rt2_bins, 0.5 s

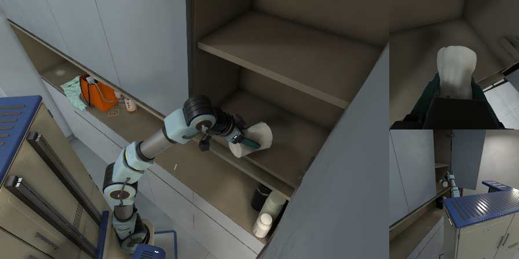R 221 -599 538, 18 -69 -70, -96 -27 2, 48. Camera -233 -380 1113, 66 -6 -75, -10 -100 0

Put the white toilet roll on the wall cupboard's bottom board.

0 192 89 114 127 125 173 111
